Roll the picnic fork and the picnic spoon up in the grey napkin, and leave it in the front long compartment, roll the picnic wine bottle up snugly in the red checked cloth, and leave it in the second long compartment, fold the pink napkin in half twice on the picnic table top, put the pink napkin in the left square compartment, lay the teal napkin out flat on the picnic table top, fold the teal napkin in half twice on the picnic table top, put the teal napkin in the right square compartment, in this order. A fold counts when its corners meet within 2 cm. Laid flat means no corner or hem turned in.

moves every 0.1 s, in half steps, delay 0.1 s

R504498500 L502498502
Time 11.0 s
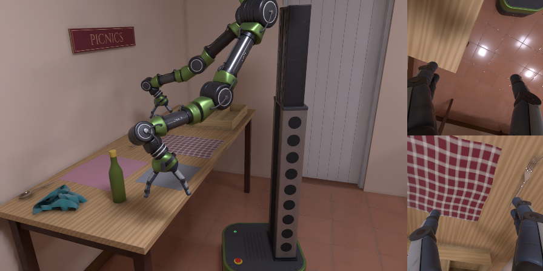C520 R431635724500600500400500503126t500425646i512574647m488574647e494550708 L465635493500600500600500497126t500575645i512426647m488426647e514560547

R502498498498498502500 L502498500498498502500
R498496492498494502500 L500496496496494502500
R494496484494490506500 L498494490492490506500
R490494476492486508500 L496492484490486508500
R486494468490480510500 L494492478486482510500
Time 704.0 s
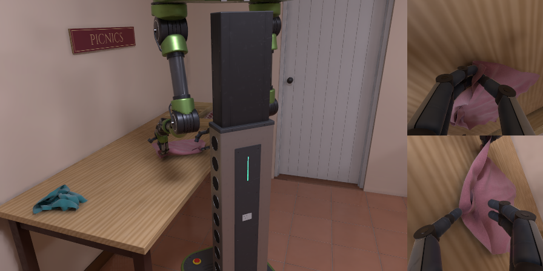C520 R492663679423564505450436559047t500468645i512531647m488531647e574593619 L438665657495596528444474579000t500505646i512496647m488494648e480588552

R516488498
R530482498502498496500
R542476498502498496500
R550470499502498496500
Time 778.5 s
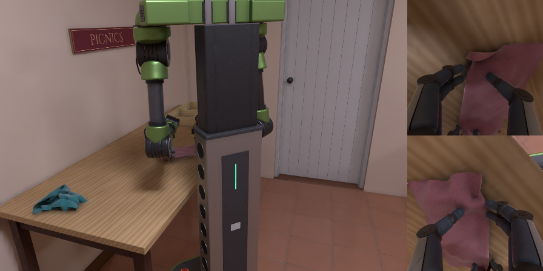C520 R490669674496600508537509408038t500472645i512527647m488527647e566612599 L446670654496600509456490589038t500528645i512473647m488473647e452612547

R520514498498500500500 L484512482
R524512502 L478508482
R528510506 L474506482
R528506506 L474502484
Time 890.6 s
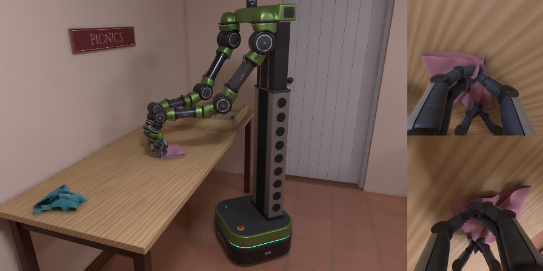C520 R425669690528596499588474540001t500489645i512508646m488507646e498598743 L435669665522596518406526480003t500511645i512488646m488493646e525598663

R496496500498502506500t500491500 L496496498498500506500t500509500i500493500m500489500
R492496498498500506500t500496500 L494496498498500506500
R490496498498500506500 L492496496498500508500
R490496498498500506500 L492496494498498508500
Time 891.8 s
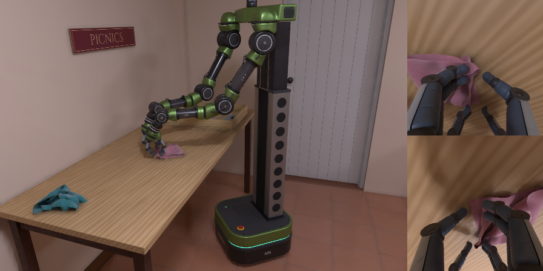C520 R417669689512599493592492538027t500477645i512522646m488522646e500599745 L428669661505599513403508477026t500522645i512479646m488479646e528600663

R490472508498500514500 L496474484494500512500
R496462508500500512500 L502462486494500510500
R500456508502502510500 L508456488494498506500
R508456508 L514456490494498504500
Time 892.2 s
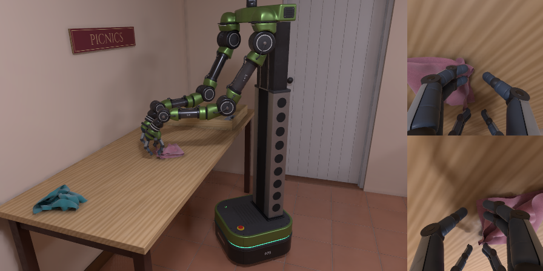C520 R415664689504600492593499538027t500477645i512522646m488522646e503601747 L427664658498600510403501476026t500522645i512479646m488479646e531602663

R518458510504502504500 L520458492494498500500
R528460512504502502500 L524460492496498500500
R536462512504502500500 L530462492496496498500
R544464513504504500500 L536464490496496498500
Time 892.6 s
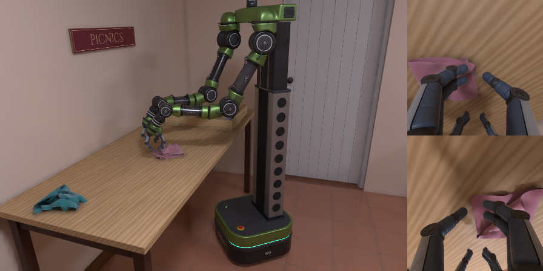C520 R418658691501600494593501537027t500477645i512522646m488522646e507604748 L430658656497600507403499475026t500522645i512479646m488479646e535604664

R552468513 L540464490
R552470513504502502500 L540470492496498498500
R550474511504502500500 L536474494
R542480510 L530482496
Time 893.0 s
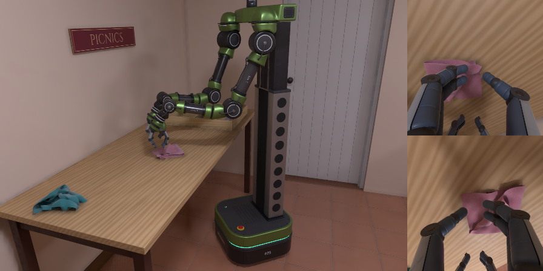C520 R426652693501600495594501535027t500477645i512522646m488522646e514607751 L436652655498600505404499473026t500522645i512479646m488479646e540606664

R532486510502502500500 L522486498498498498500
R522492506 L514492500
hold
hold
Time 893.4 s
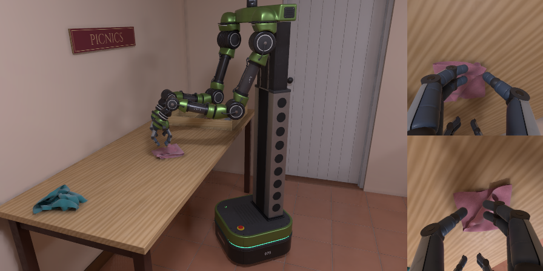C520 R431650694501600497594501534027t500477645i512522646m488522646e517608752 L439650654499600504404500472026t500522645i512479646m488479646e542607664

hold
hold
R512502504498500504500t500494500i500506500m500506500 L510500504
R522504506496500510500 L518502508
R538510508494500516500 L532504514
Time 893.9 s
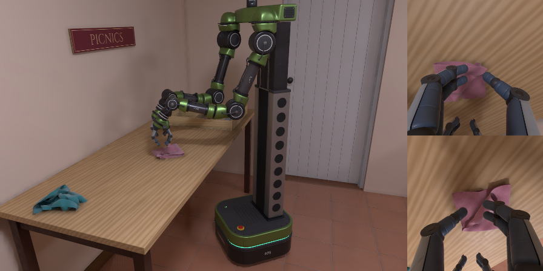C520 R432650695500600496594501534032t500475646i512524646m488524646e519609754 L440650654499600504404500472026t500522645i512479646m488479646e543607664

R550514509490500522500 L540506518502500502500
R560518511488502526500t500499500 L548508519
R564518511488502528500 L552510521
R564516511488502528500 L552512521502500500500
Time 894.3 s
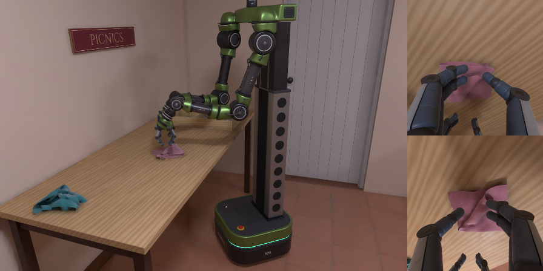C520 R440653696487599491593515533039t500471645i512527646m488527646e532613762 L446652657498600504404499472026t500522645i512479646m488479646e550610665

R564516511488500528500 L550512519502500500500
R562518511488500528500 L548512519
R562520509488500528500 L548512521502500500500
R562520509488502528500 L550512521
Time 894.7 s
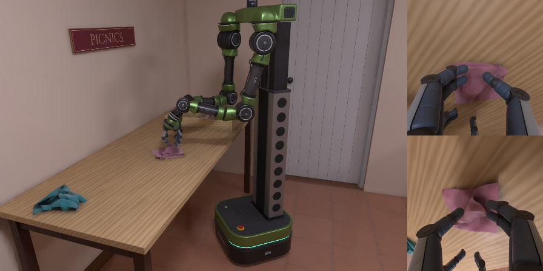C520 R449656697471595485590532531039t500471645i512528646m488528646e544614773 L454654660498600505404499472026t500522645i512479646m488479646e559612666

R562520509490502526500 L550510521502500500500
R554516509490500522500 L542508518502500500500
R542512506492500518500 L534508514
R526506502 L520506508
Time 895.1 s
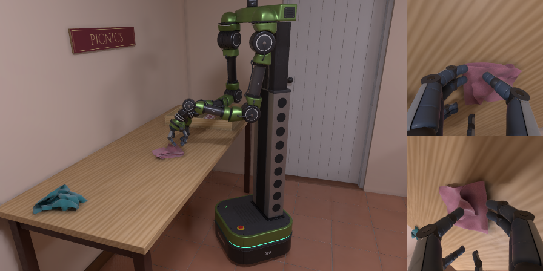C520 R459659699458588480584546528039t500471645i512528646m488528646e552613783 L462655664498600506404500472026t500522645i512479646m488479646e566613666

R512504500498500506500
hold
R502500500
hold
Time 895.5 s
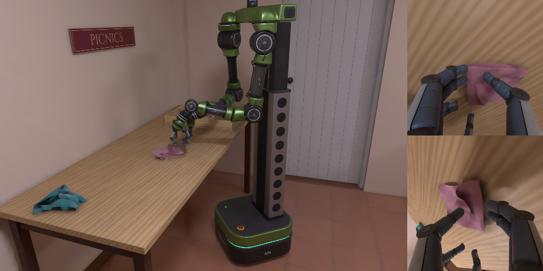C520 R461660699455587479582550527039t500471645i512528646m488528646e552612784 L463656664498600506404500472026t500522645i512479646m488479646e567613666

hold
hold
R502498500500504500500 L500498494
R500498498500508502500 L496498486502498502500
R498500494500514504500 L490498474
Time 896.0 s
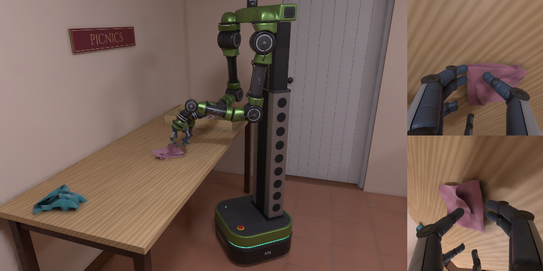C520 R461659699454586480583550526039t500471645i512528646m488528646e552612784 L463656664498600507404500472026t500522645i512479646m488479646e567613666

R498502492502520504500 L486496466502496500500
R496504490502528506500 L482496458502496500500
R494506488502532506500 L479496454502494500500
R492506486502534508500 L479496454
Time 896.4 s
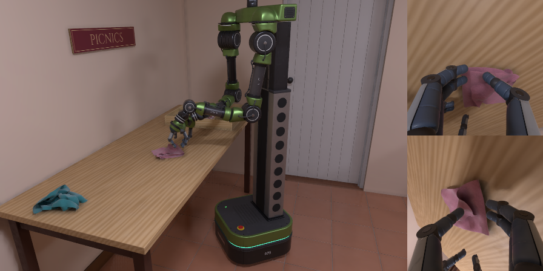C520 R460660697449585487584552515039t500471645i512528646m488528646e548613780 L460656657498600508405500470026t500522645i512479646m488479646e563613665

R490506486504536508500 L482496458502494502500
R490506486504536508500 L484496462502494502500
R490506488502536506500 L488498468502494502500
R488508488502536506500 L490498476502494500500
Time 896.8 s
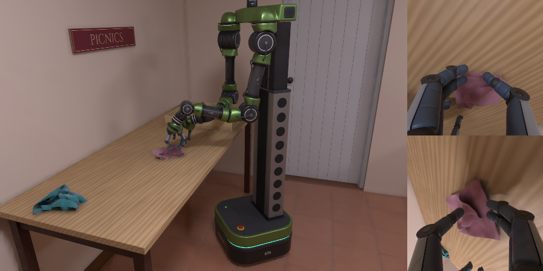C520 R457662695444583500583556498039t500471645i512528646m488528646e543614771 L457656651497600509406500467026t500522645i512479646m488479646e560612664

R488508488502534506500 L494498482
R486510488502528506500 L498498490502496500500
R484510490502520504500 L500498496
R482514492
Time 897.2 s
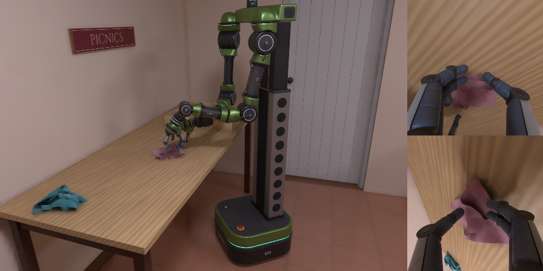C520 R455663694443581510580558485039t500471645i512528646m488528646e538613762 L456656648497599511407500464026t500522645i512479646m488479646e559612663

R480514494
R478512494
R478508494
R480504492
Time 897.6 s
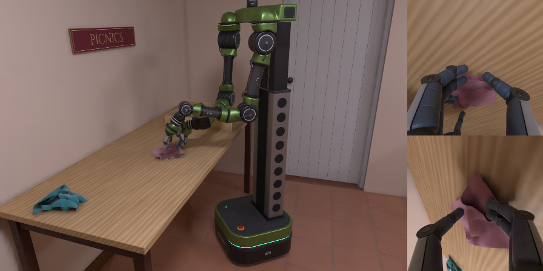C520 R451666692443581512579559484039t500471645i512528646m488528646e536612758 L456655648496599511407500464026t500522645i512479646m488479646e559612663

R484500492
R484498494
R484498492
R486498494
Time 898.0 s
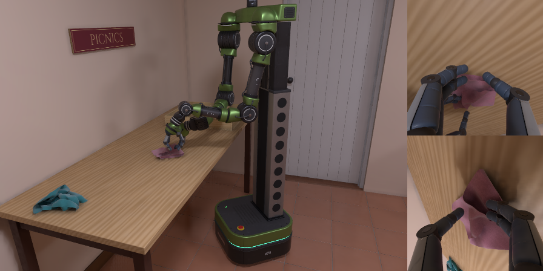C520 R448666691443581512579559484039t500471645i512528646m488528646e534612756 L456655648496599511407500464026t500522645i512479646m488479646e559612663

R488498494
R492498496
R494498498
hold
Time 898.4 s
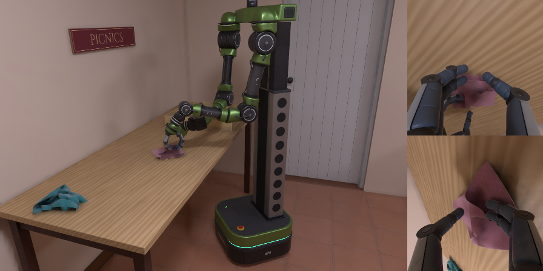C520 R446666690443581512579558484039t500471645i512528646m488528646e533612754 L456655648496599511407500464026t500522645i512479646m488479646e559612663

R500498500
R500498500
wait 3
R502500504
R502500508
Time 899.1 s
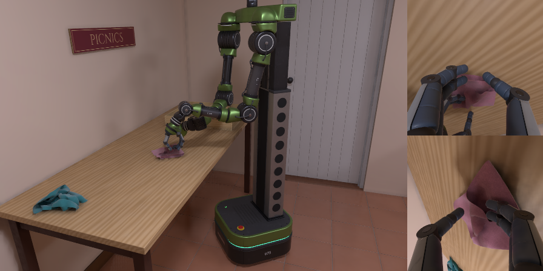C520 R446666690443581512579559484039t500471645i512528646m488528646e533612754 L456655648496599511407500464026t500522645i512479646m488479646e559612663

R500500514
R500500518
R498502520
R498502520500502502500
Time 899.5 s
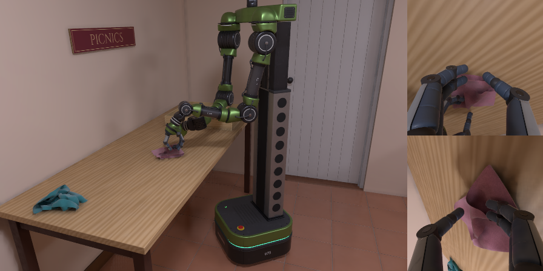C520 R446666692443581511579558484039t500471645i512528646m488528646e534612756 L456655648496599511407500464026t500522645i512479646m488479646e559612663

R496504516
R494502512
R492502508
R490500506
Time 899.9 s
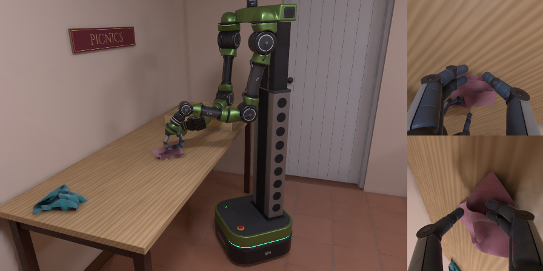C520 R444667694442581512579559483039t500471645i512528646m488528646e534612757 L456655648496599511407500464026t500522645i512479646m488479646e559612663

R486500502
R484498500
R482498496
R484498494
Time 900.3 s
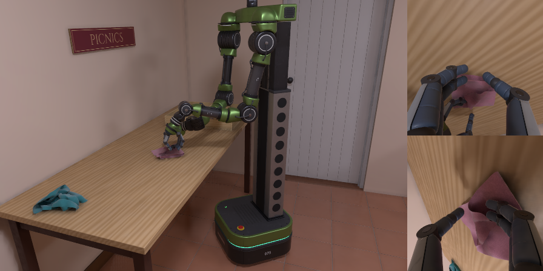C520 R442667694442581512579559483039t500471645i512528646m488528646e533612756 L456655648496599511407500464026t500522645i512479646m488479646e559612663

R486498492
R488498490
R492498490
R496498488
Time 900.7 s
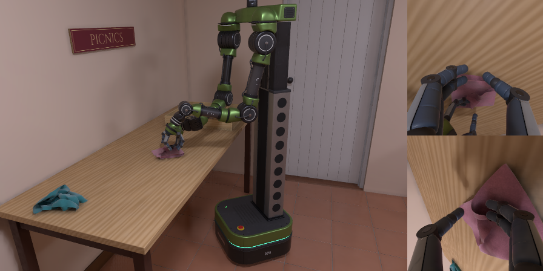C520 R439667693442581512579559483039t500471645i512528646m488528646e531611753 L456655648496599511407500464026t500522645i512479646m488479646e559612663

R498498488
R500496486
R500496488
R502496490
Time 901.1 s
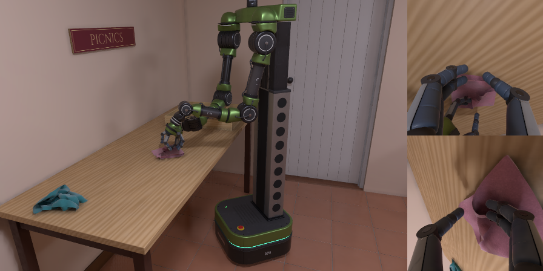C520 R439666691442581512579559483039t500471645i512528646m488528646e530611751 L456655648496599511407500464026t500522645i512479646m488479646e559612663

hold
hold
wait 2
R500500504
R500500508
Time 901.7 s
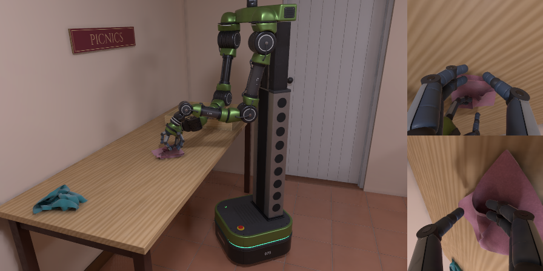C520 R439666690442581512579559483039t500471645i512528646m488527646e530611751 L456655648496599511407500464026t500522645i512479646m488479646e559612663

R502502512
R502500516
R500500518500500498500
R498500518
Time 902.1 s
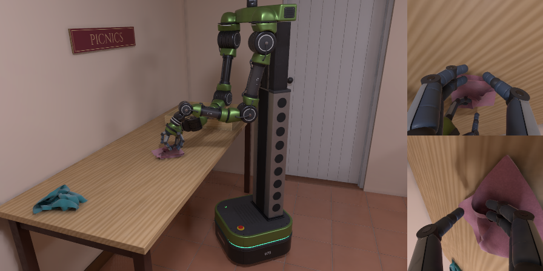C520 R439667692442581512579559483039t500471645i512528646m488527646e531611753 L456655648496599511407500464026t500522645i512479646m488479646e559612663

R494500516
R492500514
R490500510
R486500506
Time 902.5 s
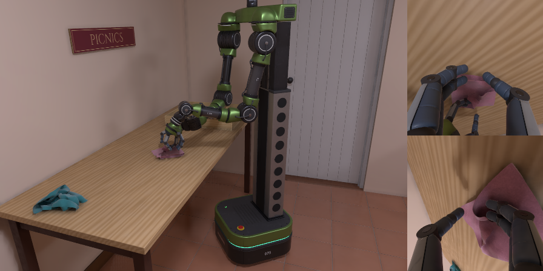C520 R437667694443581512579558483039t500471645i512528646m488527646e531611754 L456655648496599511407500464026t500522645i512479646m488479646e559612663

R484500502
R482498498
R484498496
R484496494
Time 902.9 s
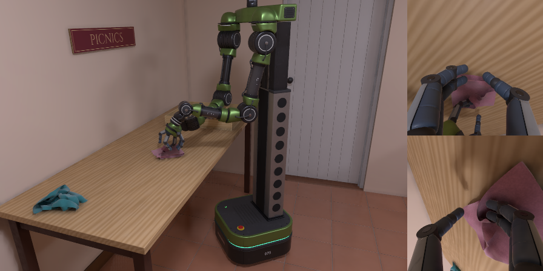C520 R435667694443581512579558483039t500471645i512528646m488527646e529611752 L456655648496599511407500464026t500522645i512479646m488479646e559612663

R488496492
R492494490
R496488488
R498484486
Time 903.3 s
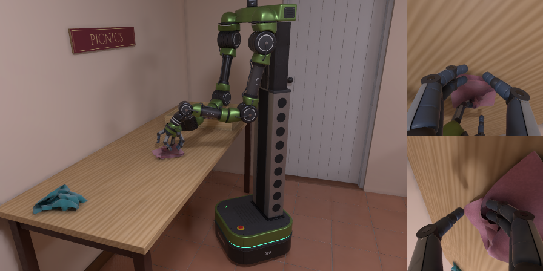C520 R433666692443581512579558483039t500471645i512528646m488527646e528610751 L456655648496599511407500464026t500522645i512479646m488479646e559612663

R498480484
R498480486
R498480486
R498480488
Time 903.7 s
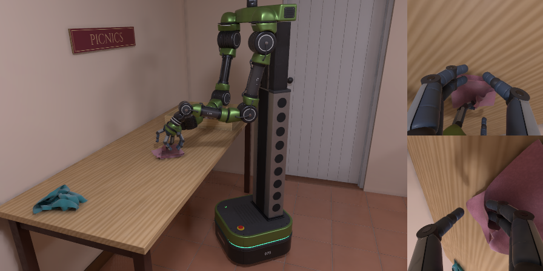C520 R432663690443581512579558483039t500471645i512528646m488527646e527610749 L456655648496599511407500464026t500522645i512479646m488479646e559612663

R496480488
R498482492
R498486494
R500490496
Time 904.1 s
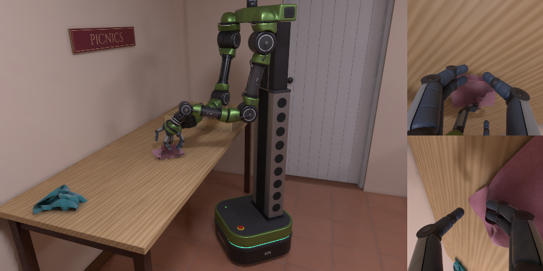C520 R431661688443581512579558483039t500471645i512528646m488527646e526609748 L456655648496599511407500464026t500522645i512479646m488479646e559612663

R500494498
hold
hold
hold
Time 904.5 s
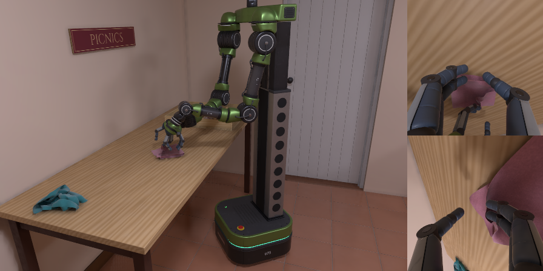C520 R431660687443581512579558483039t500471645i512528646m488527646e526609747 L456655648496599511407500464026t500522645i512479646m488479646e559612663

hold
R498500500500500498500
R496502498500500494500
R492502496498502490500
R490504496498502488500
R488504494496502488500
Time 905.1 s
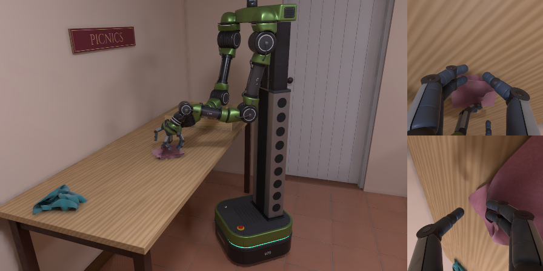C520 R430661687447584512582555482039t500471645i512528646m488527646e524608746 L456655648496599511407500464026t500522645i512479646m488479646e559612663

R488504494496502488500
R488504494496502488500
R488502496498502488500
R490504496498502488500
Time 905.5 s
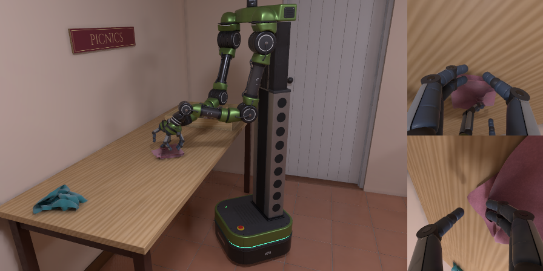C520 R428662686453587511585548480039t500471645i512528646m488527646e521607744 L456655648496599511407500464026t500522645i512479646m488479646e559612663

R492504496498502490500
R494502498
hold
hold
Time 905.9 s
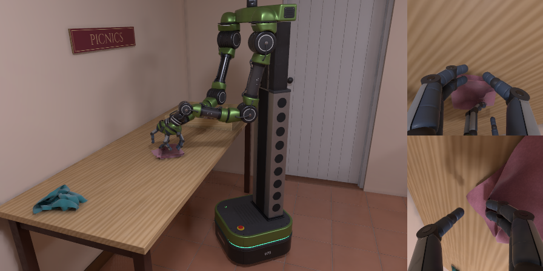C520 R426662685457590511587544479039t500471645i512528646m488527646e519606742 L456655648496599511407500464026t500522645i512479646m488479646e559612663

hold
R502500502500500498500t500504500i500496500m500496500
R502502502498500496500t500505500
R502504504498500494500t500505500i500496500m500496500
R502504504498500494500t500505500i500496500m500496500
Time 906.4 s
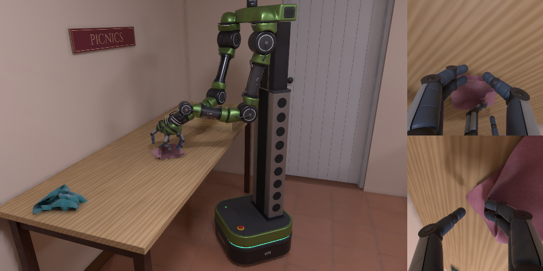C520 R427663685459590510588543479032t500475645i512524646m488524646e519606742 L456655648496599511407500464026t500522645i512479646m488479646e559612663

R502506504498500494500t500505500i500496500m500496500
R502506504498500494500t500505500i500496500m500496500
R502508504498500494500t500505500i500496500m500496500
R502508504498500494500t500505500i500496500m500496500
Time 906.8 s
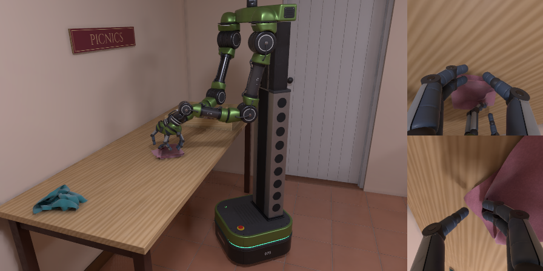C520 R427664686462592509589539479022t500481645i512520646m488520646e519606742 L456655648496599511407500464026t500522645i512479646m488479646e559612663

R502508504498500492500t500505500i500496500m500496500
R504508504498502492500t500505500i500496500m500496500
R502506504t500505500i500496500m500496500
R502504504498500496500t500505500i500496500m500496500
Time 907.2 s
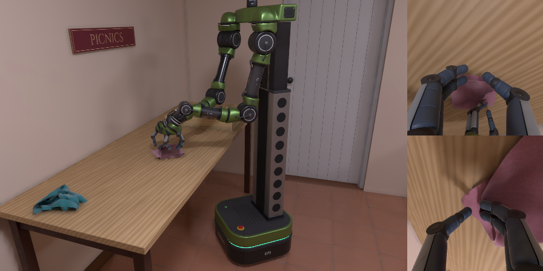C520 R427666686466594509591535478011t500487645i512515646m488515646e518605742 L456655648496599511407500464026t500522645i512479646m488479646e559612663

R502502504t500505500i500496500m500496500
Rt500505500i500496500m500496500
Rt500505500i500496500m500496500
Rt500505500i500496500m500496500
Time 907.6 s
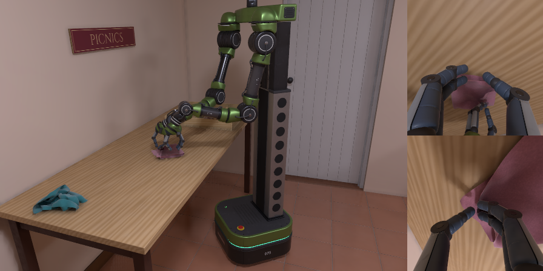C520 R427666686467594508591534478001t500493646i512511646m488511646e518606743 L456655648496599511407500464026t500522645i512479646m488479646e559612663

Rt500505500i500496500m500496500
Rt500505500i500496500m500496500
Ri500496500m500496500
Ri500495500m500495500
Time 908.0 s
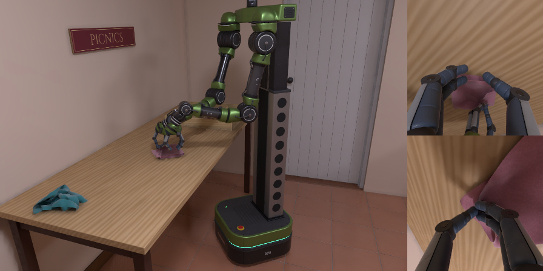C520 R427666686467594508591534478000t500497646i512507647m488507647e518606743 L456655648496599511407500464026t500522645i512479646m488479646e559612663

Ri500495500m500495500
Ri500494499m500494499
Rt500503499i500498499m500498499
Rt500507497i500495498m500495498
Rt500510494i500493496m500493496
Rt500513493i500490495m500490495
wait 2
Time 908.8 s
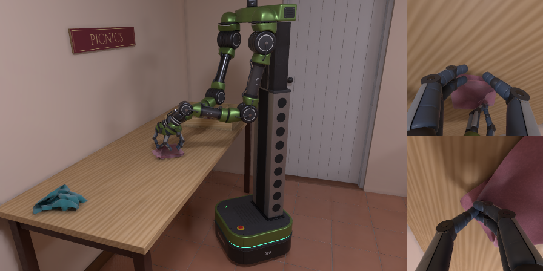C520 R427666686467594508591534478000t500499645i512504646m488504647e518606743 L456655648496599511407500464026t500522645i512479646m488479646e559612663

hold
R500498504500502498500 L496500504
R498500506500504498500 L490500506
R494500510500506498500 L480502512
R492502512500506498500 L472502516
R492502512498508496500 L468502520
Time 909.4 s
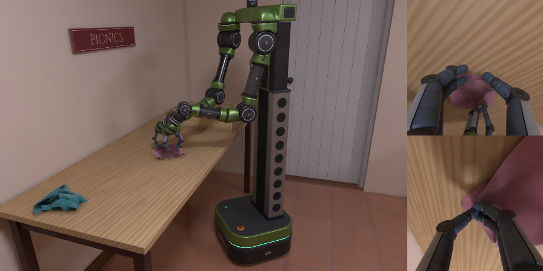C520 R426667688468594509591533475000t500499645i512504646m488504647e517605742 L453656650496599511407500464026t500522645i512479646m488479646e556611663

R492504514498508496500 L466502522
R492502514498508496500 L466502522498498500500
R492502516500508496500 L464502522
R492502516500508496500 L464502520
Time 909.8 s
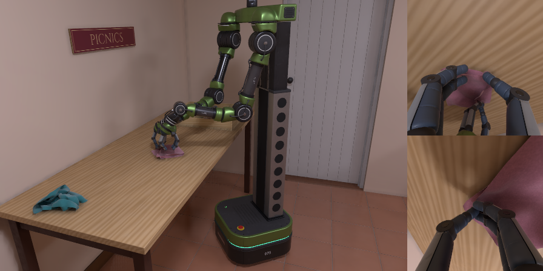C520 R425667690471595509591531471000t500499645i512504646m488504647e515605742 L447657653497599510407501464026t500522645i512479646m488479646e551610664

R492502514500508496500 L464502518
R492502514498508496500 L466504518
R492502514498508496500 L468504518
R494502512m500491496 L472502516
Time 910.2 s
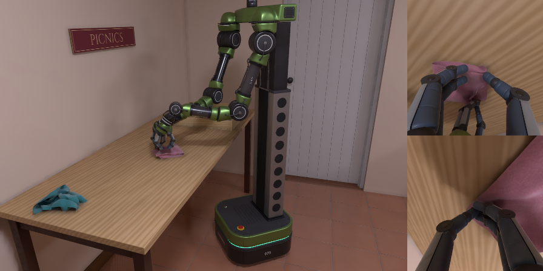C520 R423668692473596510590528466000t500499645i512504646m488504647e514604741 L441658656497599510407501463026t500522645i512479646m488479646e545608664

R494500510500504498500 L478500512
L488500508
R500498504500502500500 L494498504
hold
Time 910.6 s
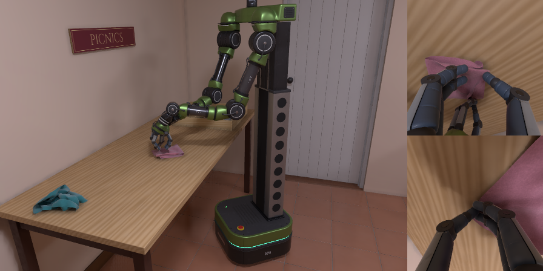C520 R422668693475596510589527465000t500499645i512504646m488504647e513603741 L438658658497599510407500463026t500522645i512479646m488479646e543607664

hold
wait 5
R500498502
R498492504500496500500t500507496i500495497m500495497
R494484506500492498500t500492499i500507499m500507499
